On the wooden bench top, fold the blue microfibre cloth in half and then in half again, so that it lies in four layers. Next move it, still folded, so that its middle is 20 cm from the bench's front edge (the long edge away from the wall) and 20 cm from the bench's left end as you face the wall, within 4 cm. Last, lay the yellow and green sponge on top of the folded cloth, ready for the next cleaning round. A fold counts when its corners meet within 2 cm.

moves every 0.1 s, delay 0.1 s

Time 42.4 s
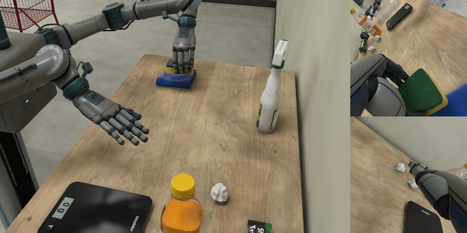C535 R462631407515599492587483454027t555604574i527641591m504650597r483641593l461620581e362601371 L503638517501600499520501598049t516487623i521422623m504425623r487427620l472428608e440614578

L495520537500505501500
L497531525
L499529513501501501500
L500522504
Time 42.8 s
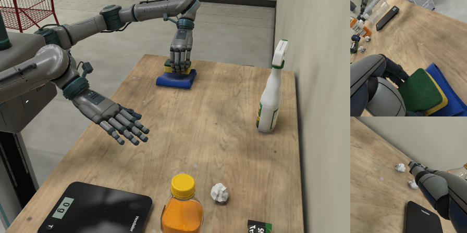C535 R462631408515599492587483454027t555604574i527641591m504650597r483641593l461620581e362602372 L501648531500600499526500596049t516487623i521422623m504425623r487427620l472428608e435620586

L500511499
hold
hold
Li500501500m500502500
Lt499500500i500496500m500496501r500496501l500493499
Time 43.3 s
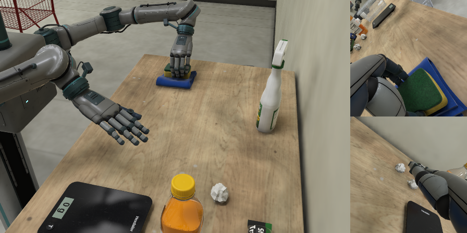C535 R462631407515599492587483454027t555604574i527641591m504650597r483641593l461620581e362602372 L501651531500600500527500596049t516487623i521422623m504425623r487427620l472428608e435620586

Lt499510500i500487499m500485500r500483501l500486497
Lt499513500i500483498m500481500r500482500l499478494
Lt499515499i500486498m500481499r500482498l500484495
Lm500489499r500487498l501491497
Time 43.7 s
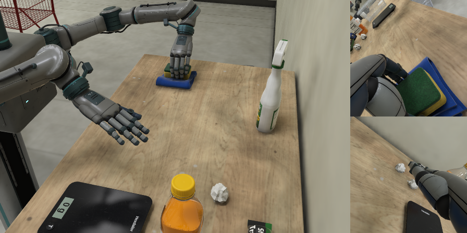C535 R462631407515599492587483454027t555604574i527641591m504650597r483641593l461620581e362602372 L501651531500600500527500596070t515496623i521409622m504411624r487413621l472414605e435620586

Lt500504499i500497499m500496499r500493499l500495498
hold
Ll500498499
hold
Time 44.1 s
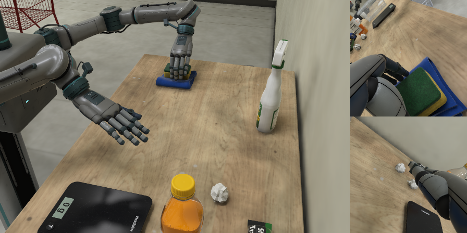C535 R462631407515599492587483454027t555604574i527641591m504650597r483641593l461620581e362602372 L501651531500600500527500596088t515504622i521402621m504401623r487401619l472403601e435620586

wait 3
L500499500
L500497500
L500489500
L499479501
L497465502
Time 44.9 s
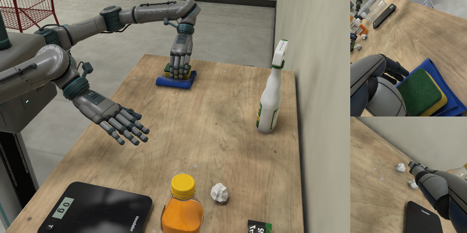C535 R462631407514599492587483454027t555604574i527641591m504650597r483641593l461620581e362602372 L501649531500600500526500596087t515504622i521402621m504401623r487401619l472402601e435620586

L494455505
L487453512e494486502
L479457518e489489509
L476461523e485489512
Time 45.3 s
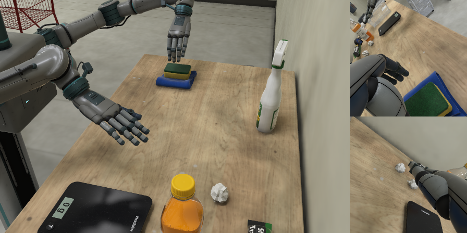C535 R462631407514599492587483454027t555604574i527641591m504650597r483641593l461620581e362602372 L498631534500600500527500596088t515504622i521402621m504401623r487401619l472402601e434613585

L475466523500500500500e484491513
L480474518
L486482512
L493492506
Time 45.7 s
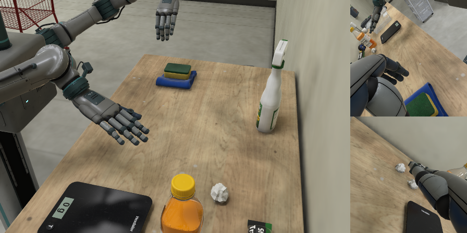C535 R462631408515599492587483454027t555604574i527641591m504650597r483641593l461620581e362602372 L488616543501600500526500596088t515504622i521402621m504401623r487401619l472402601e428609591

L498498502
hold
hold
hold
